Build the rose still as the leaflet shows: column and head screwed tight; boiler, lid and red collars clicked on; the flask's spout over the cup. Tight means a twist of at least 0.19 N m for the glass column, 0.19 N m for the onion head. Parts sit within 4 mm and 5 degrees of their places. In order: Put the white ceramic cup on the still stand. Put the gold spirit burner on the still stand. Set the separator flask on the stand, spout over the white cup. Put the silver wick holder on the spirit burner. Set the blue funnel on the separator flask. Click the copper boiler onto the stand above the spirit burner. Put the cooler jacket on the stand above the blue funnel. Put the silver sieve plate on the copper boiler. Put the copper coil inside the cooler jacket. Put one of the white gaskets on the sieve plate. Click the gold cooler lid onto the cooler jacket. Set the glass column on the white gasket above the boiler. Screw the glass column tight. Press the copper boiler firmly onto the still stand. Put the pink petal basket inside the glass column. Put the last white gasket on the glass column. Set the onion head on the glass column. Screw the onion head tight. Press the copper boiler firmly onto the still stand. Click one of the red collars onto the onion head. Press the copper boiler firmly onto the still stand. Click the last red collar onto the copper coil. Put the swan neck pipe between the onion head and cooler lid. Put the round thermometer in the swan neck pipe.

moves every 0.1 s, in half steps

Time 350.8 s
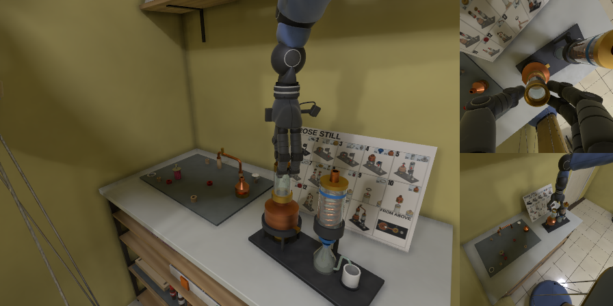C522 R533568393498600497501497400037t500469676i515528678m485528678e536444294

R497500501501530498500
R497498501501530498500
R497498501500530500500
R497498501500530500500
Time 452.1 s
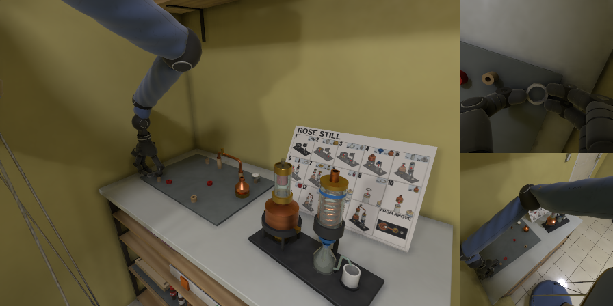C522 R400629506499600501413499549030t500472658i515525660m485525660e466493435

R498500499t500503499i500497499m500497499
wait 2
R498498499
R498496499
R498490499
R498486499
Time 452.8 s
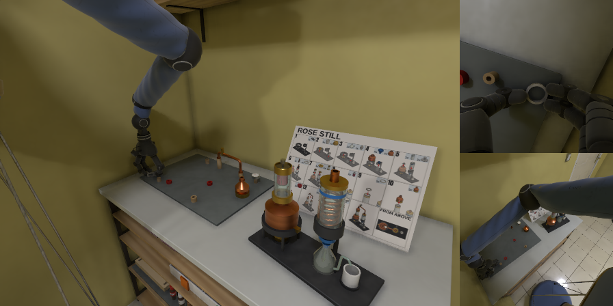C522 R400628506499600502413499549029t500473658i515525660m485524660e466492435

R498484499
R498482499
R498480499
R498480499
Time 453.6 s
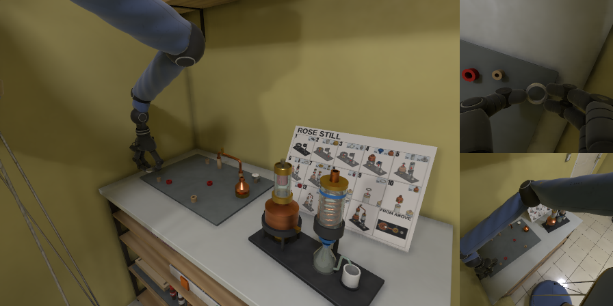C522 R400622506499600502413499549029t500473658i515525660m485524660e469489435

R497494501
hold
hold
R502490496
R503478495
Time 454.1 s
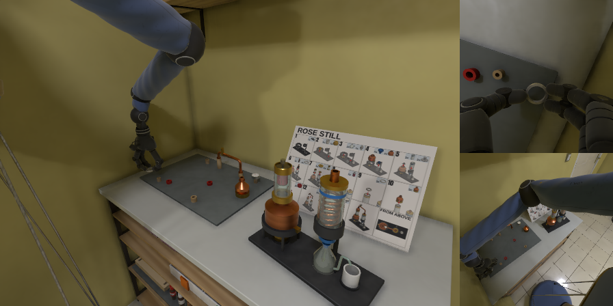C522 R400621506499600501413499549029t500473658i515525660m485524660e469489435

R508466493
R511456492
R520448487
R526444479498502499500e538464490
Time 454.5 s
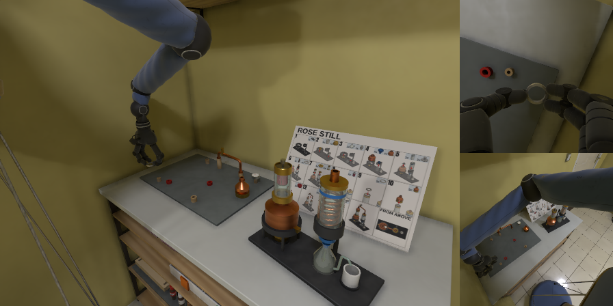C522 R404612504500600502413499549029t500473658i515525660m485524660e475484434

R534444472
R541446467497502501500
R546450460497504501500
R551454456498506499500
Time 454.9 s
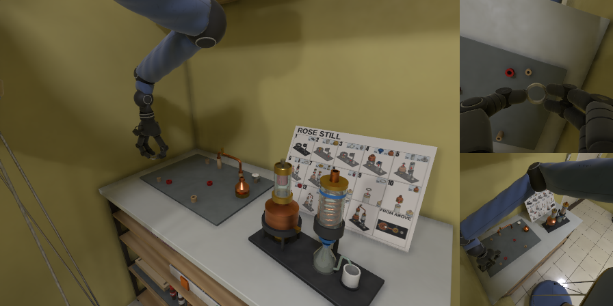C522 R412601497499600501414499551029t500473658i515525660m485524660e486477428

R558460451498506499500e561466459
R562462451498506499500e562438466
R566460448498506499500e563434462
R567458446497506501500e563450449
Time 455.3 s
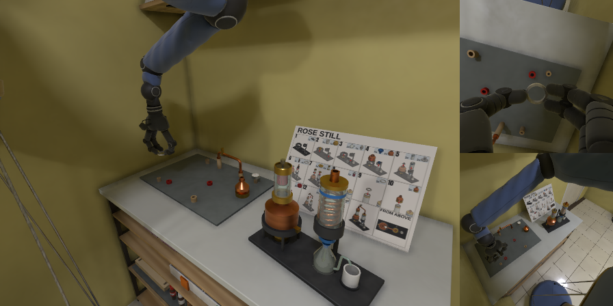C522 R426593487500600501416499555029t500473658i515525660m485524660e500466420

R564460447497506501500e561466441
R562460451497506501500e556470441
R561460450498506499500e553472439
R561458450498506499500e552470436
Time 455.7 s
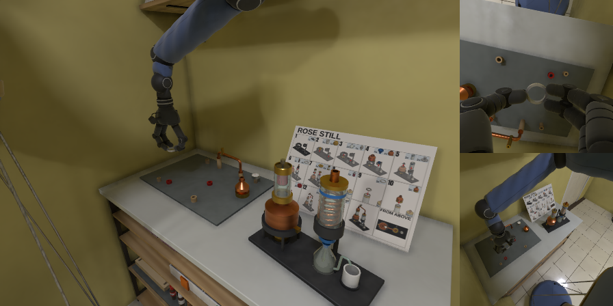C522 R440584475500600501419499558029t500473658i515525660m485524660e512459407

R561460450498506499500e551468434
R563460449498506499500e547470432
R563460449498506499500e546468429
R563462449497506501500e541450435
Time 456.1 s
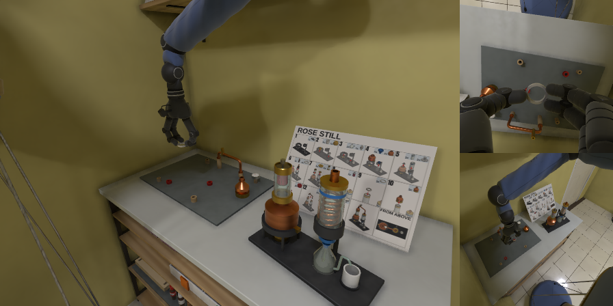C522 R454576464500600501421499562029t500473658i515525660m485524660e523451392

R564464447497506501500e537436438
R567466446498504499500e536444431
R564474442500504500500e535468419
R565476441500504500500e535478412
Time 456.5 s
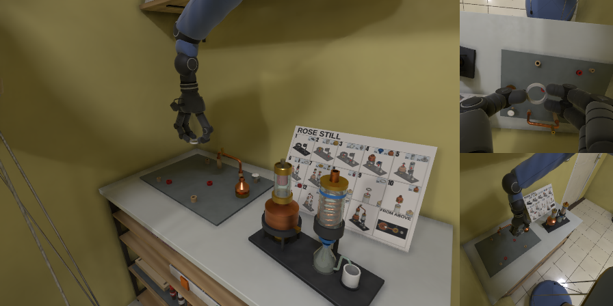C522 R468570453500600501424499565029t500473658i515525660m485524660e531440377

R565476441498506499500e530482412
R565476441e526482410
R565478441500504500500e524484407
R561480439500504500500e519484407
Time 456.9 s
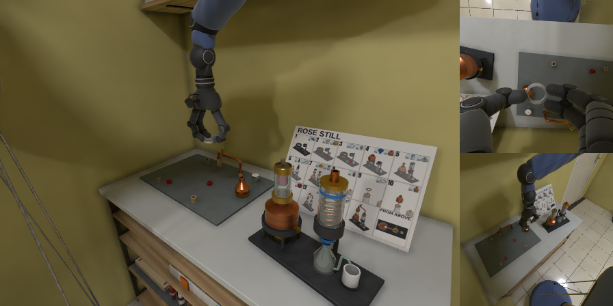C522 R483565440500600501426499567029t500473658i515525660m485524660e537436357

R563476440498506499500e517482408
R568474440e513482406
R568476440500504500500e511484405
R565478441500504500500e508486408
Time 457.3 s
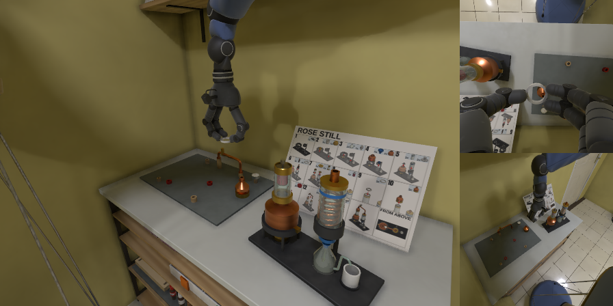C522 R498561427500600501428499570029t500473658i515525660m485524660e540432337

R563478440498506499500e504488411
R565478441e501492413
R563480440498504499500e498492414
R562480442500504500500e494488417
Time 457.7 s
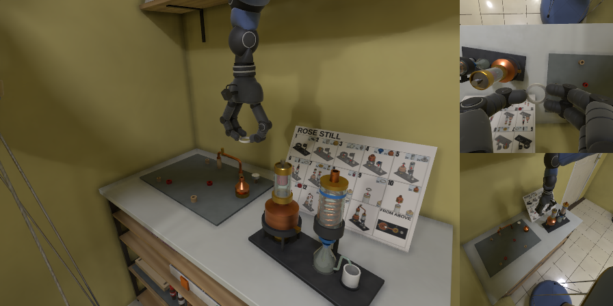C522 R512557414499600501430499572029t500473658i515525660m485524660e540430319

R561484439500504500500
R561490436498504499500
R557496439
R550500444500502500500
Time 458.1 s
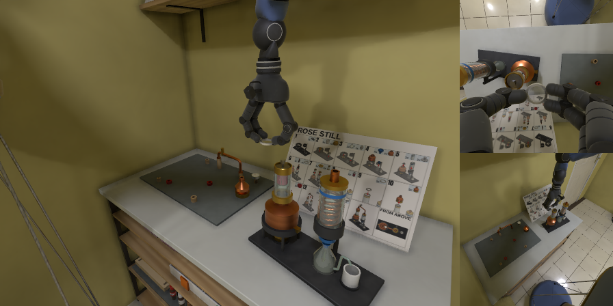C522 R526555400499600501432499573029t500473658i515525660m485524660e538429302

R538508454
R528514462
R516520477499500497500e496504480
R508522488
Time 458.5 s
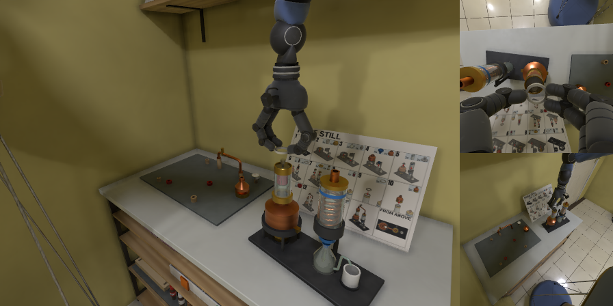C522 R533558392499600501433499574029t500473658i515525660m485524660e536430293

R500524496
R496524498
R497520501
R498516499
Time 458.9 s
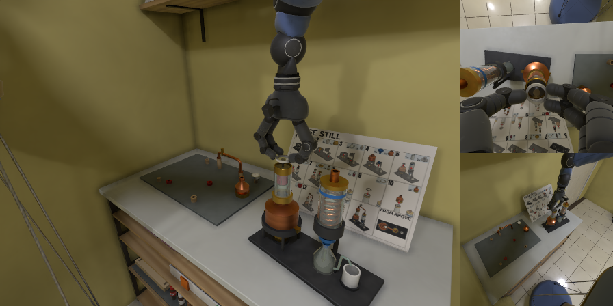C522 R533564392500600501433499574029t500473658i515525660m485524660e536432294

R496512498e498516495
R496506498
R496500500
hold
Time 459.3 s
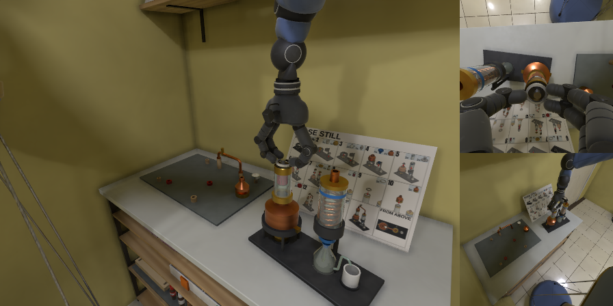C522 R533566392500600501433499574029t500473658i515525660m485524660e536434294

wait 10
R496496500
hold
hold
hold
hold
R498498499
R498500499
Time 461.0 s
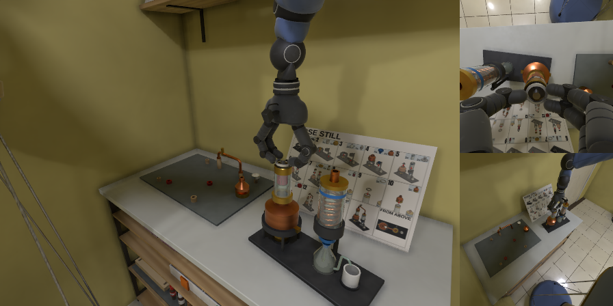C522 R533566392500600501433499574029t500473658i515525660m485524660e536434294

R496500498
R496500498
hold
R498500499
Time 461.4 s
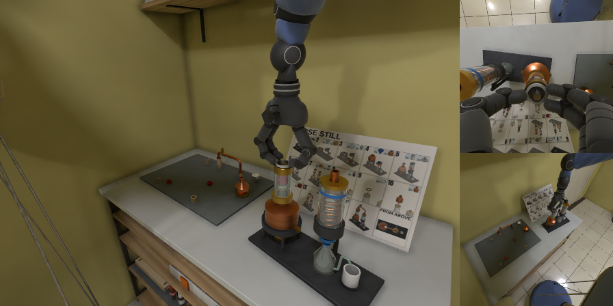C522 R533567391500600501433499574029t500473658i515525660m485524660e536434294

R497502501
R496502500
hold
R498496499
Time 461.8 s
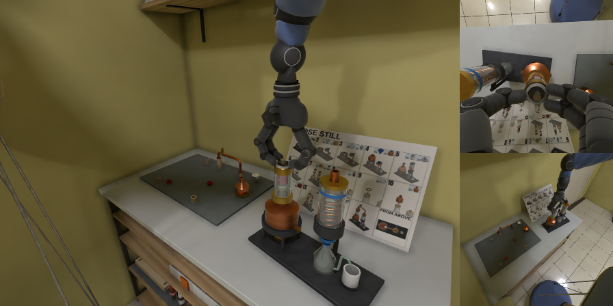C522 R533567391500600501433499574029t500472659i515525660m485524660e536434294

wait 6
R496498500
hold
hold
hold
hold
hold
Rt500502500i500499500m500499500
Rt500501500i500499500m500499500
Rt500498500i500502500m500502500
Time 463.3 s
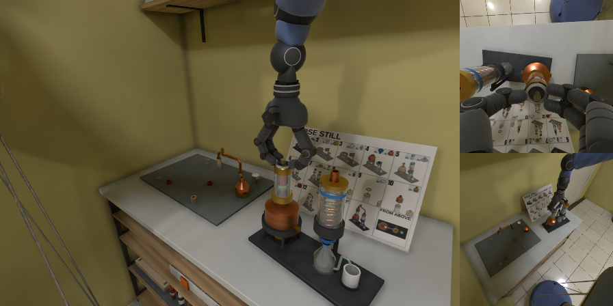C522 R533567391500600501433499574029t500472659i515525660m485524660e536434294

R497498501t500497500i500503500m500503500
Rt500495500i500505500m500505500
Rt500494500i500507500m500508500
Rt500494500i500506500m500507500
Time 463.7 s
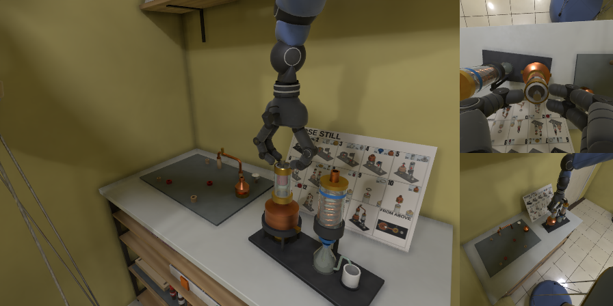C522 R533567392500600501433499574040t500467659i515530660m485530660e536435295

Rt500498500m500504500
Ri500501500m500501500
Rt500502500
Ri500499500
Rt500501500
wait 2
R498490499
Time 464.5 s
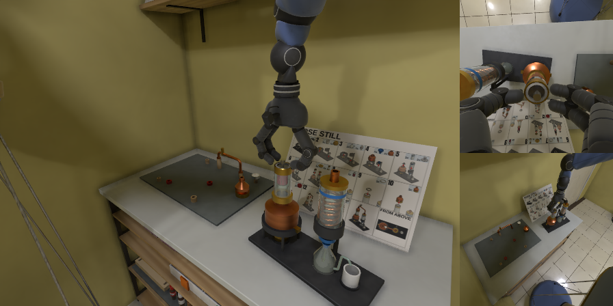C522 R533567392500600501433499574042t500467659i515532660m485532660e536435295

R498484499
R496478500
R496474500t500499500i500501500
R494470504500498500500
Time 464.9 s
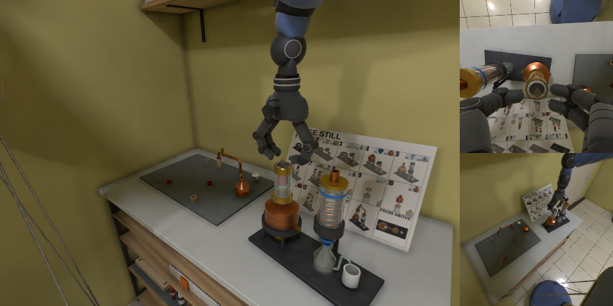C522 R533563391500600501432499574043t500467659i515532660m485532660e536433293

R491468509500494500500
R488470514500490500500
R488476521500484500500
R485482526500478500500
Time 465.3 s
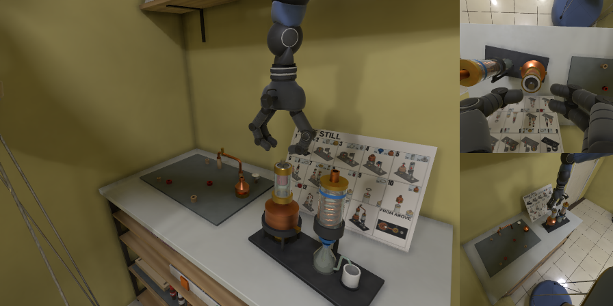C522 R532558395500600501426499567044t500466659i515533660m485532660e536432295

R482488531498474499500
R480492535498472499500
R478496536500470500500t500499500i500501500m500501500e506494541
R478498536500468500500
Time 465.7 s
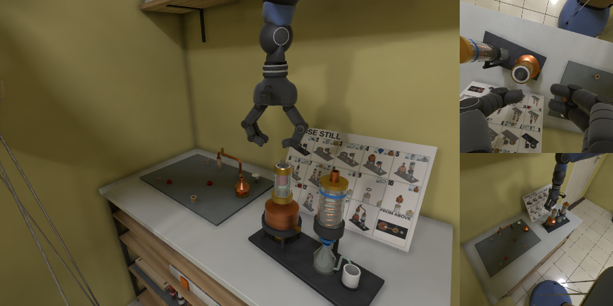C522 R528557402500600500413499550044t500466659i515533660m485532660e538430303

R479500539500468500500t500497501i500503501m500503501
R480504541500468500500
R481510542500468500500i500503503m500503503
R481516542502468501500t500495506i500505506m500505506
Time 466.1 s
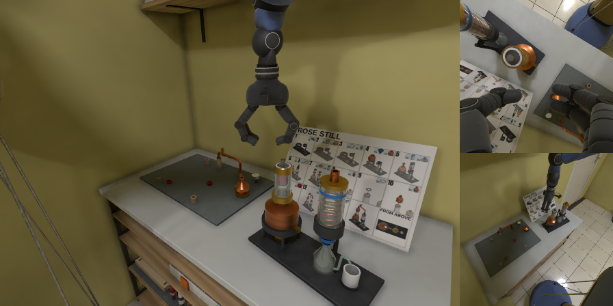C522 R525559411499600500404499527050t500463660i515536662m485536662e539430313

R480518541502468501500t500497505i500504506m500504506
R478522540500468500500t500493511i500503508m500503508e504506551
R478526540500470500500t500497505i500502504m500502504e502508555
R479526543500470500500t500492511i500504509m500505509
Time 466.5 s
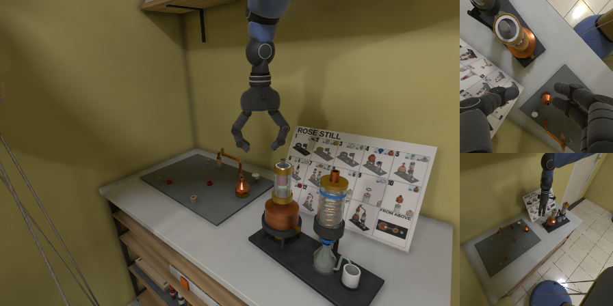C522 R521565420498600500400499504061t500457670i515541670m485541670e540432324

R478526540500468500500t500499501i500502502m500502502
R480524541502468501500t500495505i500509507m500509507
R479524543502468501500t500501500i500502503m500502503
R480522541502468501500t500492503i500510504m500510504
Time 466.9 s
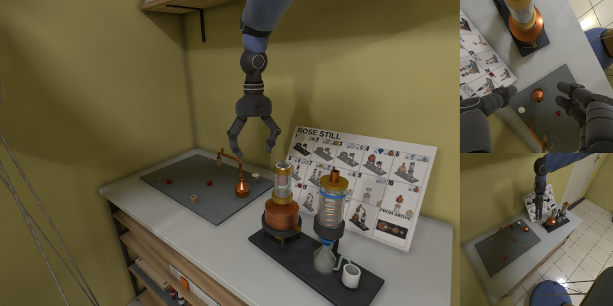C522 R517571430498600499402498480073t500452675i515548677m485548677e540435336

R480524541500468500500t500499502i500499501m500500501e495510555
R478526540500470500500t500491502i500508501m500508501e494510553
R475526541500470500500t500497501i500502500m500502500e493512550
R476526539502468501500t500489500i500510500m500510500e492516552
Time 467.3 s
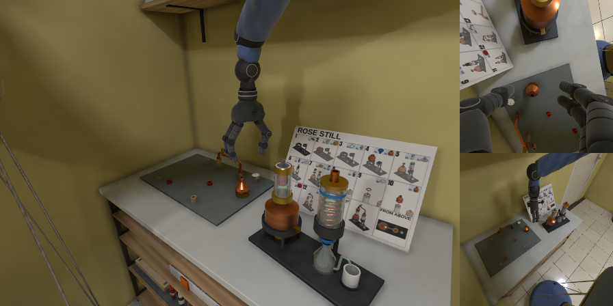C522 R512577438497600498409497458085t500446677i515553678m485553678e538437348

R479526539502468501500t500496500i500504500m500503500
R482520536500472500500t500489500i500511500m500511500
R486516529500478500500t500497500i500504500m500504500
R488512521500484500500t500489500i500511500m500511500
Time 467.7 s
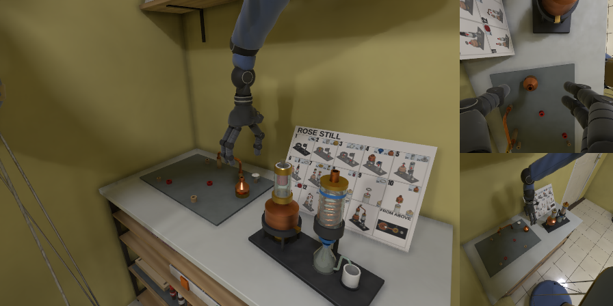C522 R510582446497600498419496441102t500437677i515562678m485562678e537439358

R488508514501488498500t500491500i500509500m500509500
hold
R496498503
R498496499502500501500
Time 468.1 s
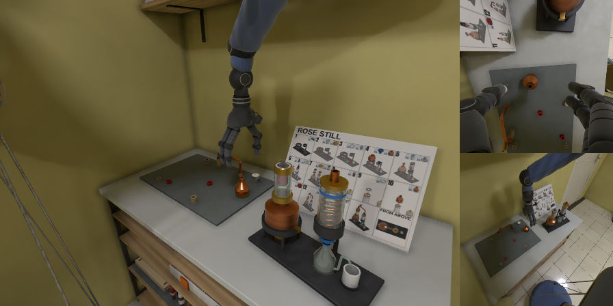C522 R509583447498600498422497438119t500428677i515570678m485570678e536440361

hold
R497498501
hold
Rt500497500i500503500m500503500
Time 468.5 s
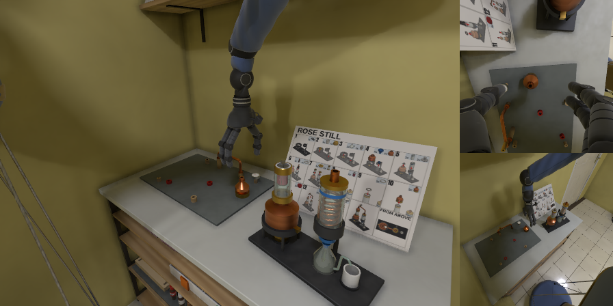C522 R509583447497600498422497438120t500428677i515570678m485570678e536440360

Rt500490501i500510501m500510501
Rt500488501i500515500m500515500
Rt500484500i500516500m500516500
Rt500490499i500511499m500511499
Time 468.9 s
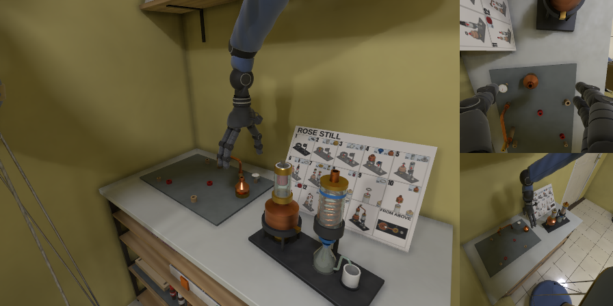C522 R509583447497600499422497438152t500412678i515588678m485588679e536440360

Rt500494499
Rt500498499
hold
Rt500502500i500496500m500497500
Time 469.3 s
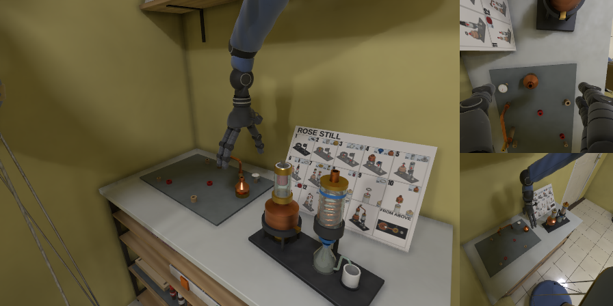C522 R509583447497600499422497438152t500409677i515591678m485590678e536440360

R496502503500496500500t500506502i500495502m500495502
R496506507500492500500t500503500i500497500m500497500
R496514513500490500500t500504500i500496500m500496500
R493520519500486500500t500506499i500493499m500493499
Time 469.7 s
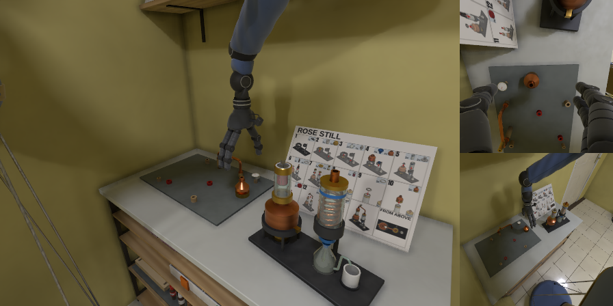C522 R509586449497600498426497433148t500414677i515584679m485585679e535441362

R492526521498480499500t500510499i500490499m500490499
R493530523501478498500t500509499i500490499m500490499
R496532522501480498500t500508500i500489500m500489500
R498532517500484500500t500506500i500488500m500488500
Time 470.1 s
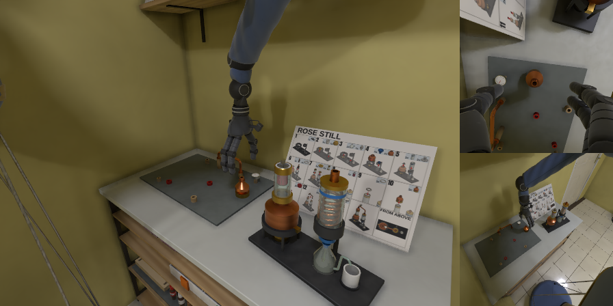C522 R508593454498600497437496423124t500425677i515571678m485572678e533444369

R496532512500490500500t500506500i500488500m500488500
R495534506501492498500t500506500i500488500m500488500
R496530503t500507500i500488500m500488500
R498522499t500508500i500488500m500488500
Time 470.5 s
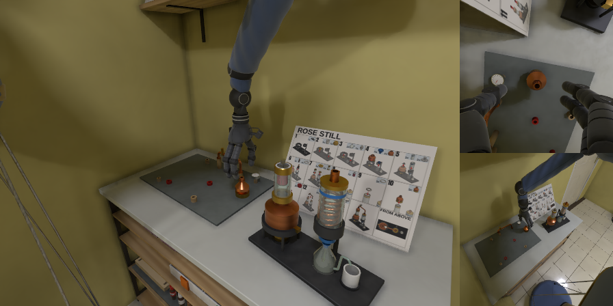C522 R508600456498600497440497420101t500433677i515557678m485557678e531449373

R496516498t500509500i500495500m500490500e497512505
R496510498t500509500i500495500m500495500e497508505
R497504501t500509500i500496500m500497500e498506504
Rt500509500
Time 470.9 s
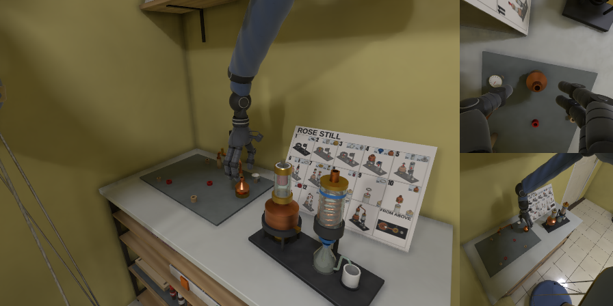C522 R508603456498600497440497420084t500444677i515550678m485550678e531450374

Rt500501500i500497500m500496500
Rt500510499i500489499m500489499
Rt500502500i500499500m500499500
Rt500512499i500493500m500494500
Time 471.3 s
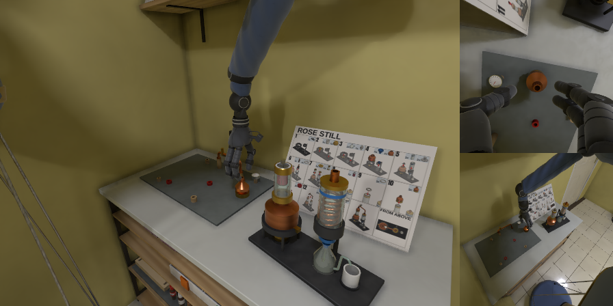C522 R508603456498600498440497420071t500451677i515544678m485544678e531450374

Rt500499500i500505500m500505500
Ri500504500m500504500
hold
hold
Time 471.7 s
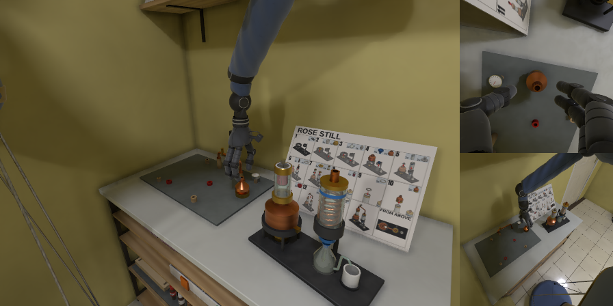C522 R508603456498600498440497420075t500450676i515548678m485548678e531450374

R498502499
R498508499t500501500i500499500
R497514501
R497520501m500499500
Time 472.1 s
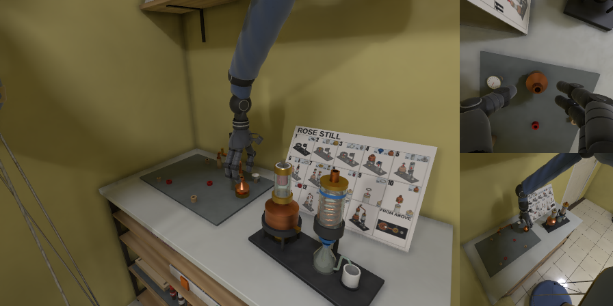C522 R508605456498600497440497420075t500451676i515548678m485548678e531452375

R498526499t500504500i500497500m500497500
R497530496t500502500i500499500m500498500
R499530497502500501500t500504500i500497500m500497500
R498530499t500501500i500499500m500499500
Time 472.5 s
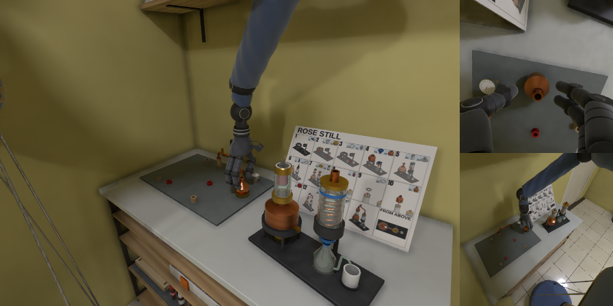C522 R508612455497600498440497420069t500454677i515546678m485546678e530456375

R498526499t500504500i500497500m500497500
R496524500t500501500i500499500m500499500
R496520498m500499500
R498514499i500499500m500499500
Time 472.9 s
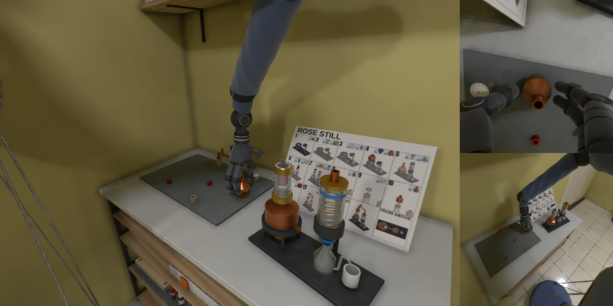C522 R508618455497600498440497420066t500455677i515544678m485544678e529460376

R500506500
R497504501
hold
hold
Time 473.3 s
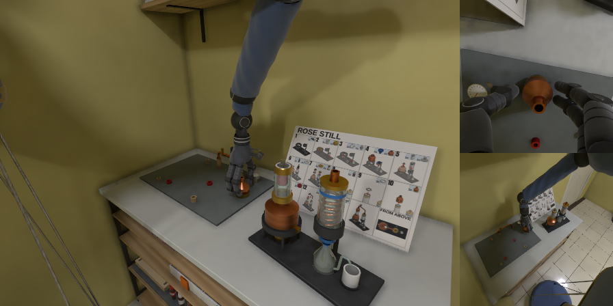C522 R508619455497600498440497420066t500455677i515544678m485544678e528461376

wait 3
R496496498t500502500i500499500m500499500
Rt500505500i500496500m500496500
Ri500495500m500495500
Rt500505500i500495500m500495500
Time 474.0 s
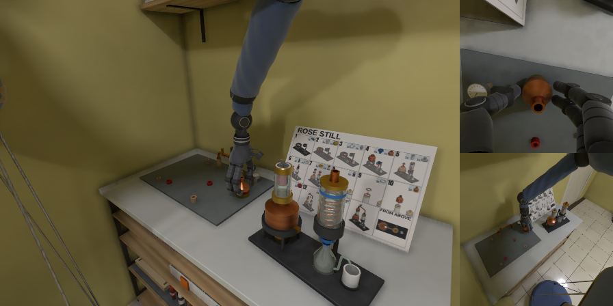C522 R508619455497600498440497420058t500459677i515540678m485540678e528461376

Rt500505500i500495500m500495500
Rt500505500i500495500m500495500
Rt500505500i500495500m500495500
Rt500499500i500495500m500499500
Rt500502500i500499500m500498500
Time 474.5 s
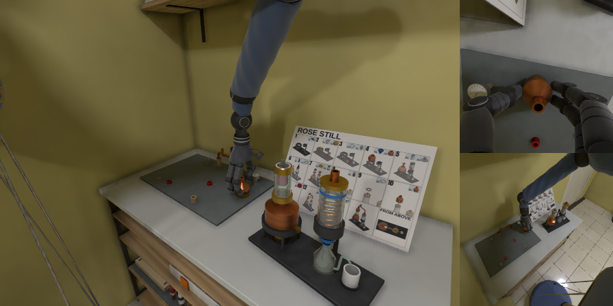C522 R508619455497600498440497420051t500462677i515535678m485537678e528461376

Rt500507498i500496499m500495499
R498498499t500513497i500493498m500492498
Rt500513497i500492498m500491498
Rt500513497i500491498m500490498
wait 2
R496492498
R496488498e499492506
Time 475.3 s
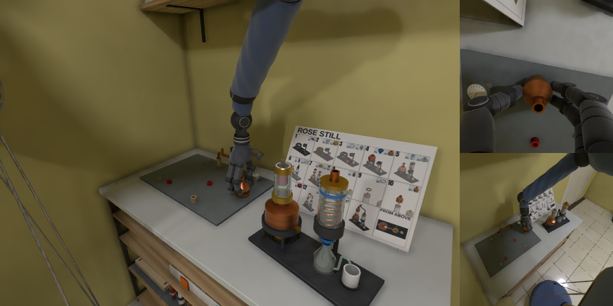C522 R508619455497600498440497420048t500464676i515534678m485536678e529461376

R497482501e499488506
R496476503e501490503
R497470501
R498464499
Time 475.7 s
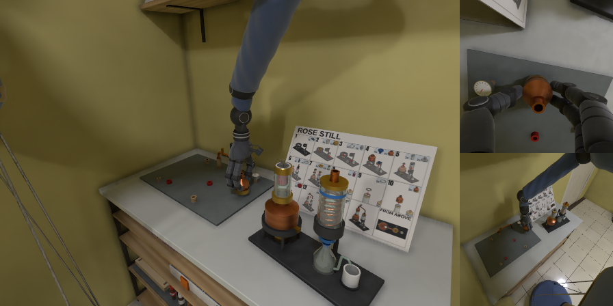C522 R508614455498600498440497420048t500464676i515534678m485536678e529458376

R499458497500496500500
R497454496498492499500
R497450496498488499500
R498446495500482500500
